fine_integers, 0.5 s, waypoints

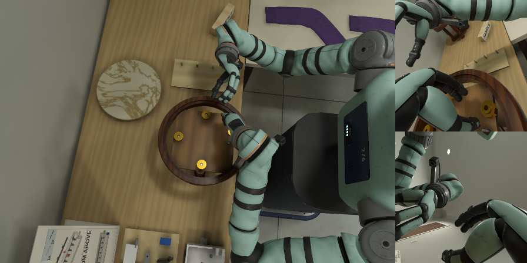R 448 -92 1132, 39 88 -27, -43 43 79, 39, tips 12 14 104, 20 65 105, 5 66 105. L 395 -36 1032, 1 0 -100, -54 84 0, 36, tips 13 -15 104, 20 -64 105, 5 -64 105. Base. Camera 484 191 1841, 1 -25 -97, -99 -11 2
44815,-9210,113222,-2053,21109,14039,3926,1243,1353,10405,2015,6515,10538,486,6563,10516,39458,-3551,103192,-8760,30077,-26,3606,1262,-1509,10434,2021,-6396,10531,545,-6355,10494,0,0,0

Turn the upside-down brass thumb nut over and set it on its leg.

44420,-9189,114663,-1415,19282,15362,3911,1251,1331,10405,2011,6579,10547,483,6568,10512,38693,-4567,101682,-6865,30588,-14,3618,1272,-1477,10438,2018,-6399,10533,547,-6341,10465,0,2,0
